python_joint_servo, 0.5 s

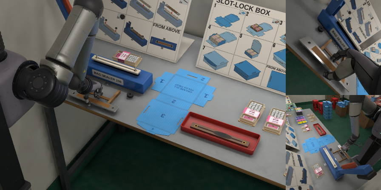R joints 125 0 16 138 21 52 -14, 370 -79 21, 0 0 -100, 100 0 0, 42, tips 12 12 104, 20 67 105, 6 67 106, -8 34 55. Torso joints 772. Camera -685 -938 1239, 64 39 -67, 49 -87 -3
arm.servo_j([2.176, 0.008, 0.285, 2.404, 0.369, 0.910, -0.252])
arm.gripper.move(0.042)
arm.move_thumb(0.012, 0.012, 0.104)
arm.move_index(0.020, 0.067, 0.105)
arm.move_middle(0.006, 0.067, 0.106)
arm.move_ring(-0.008, 0.034, 0.055)
torso.move(0.772)

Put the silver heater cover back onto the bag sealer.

arm.servo_j([2.168, 0.007, 0.284, 2.396, 0.367, 0.910, -0.252])
arm.gripper.move(0.017)
arm.move_thumb(0.013, 0.022, 0.104)
arm.move_index(0.020, 0.057, 0.105)
arm.move_middle(0.006, 0.056, 0.105)
